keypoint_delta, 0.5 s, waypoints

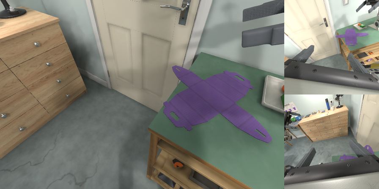R 174 87 230, -81 42 41, 47 4 88, 110. L -256 79 152, 60 38 71, 56 44 -71, 110. Base. Head -10 48. Camera 424, 0 74 67, 100 0 0

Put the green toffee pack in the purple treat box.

R501500500 L502500502499501500499501500 B500500388
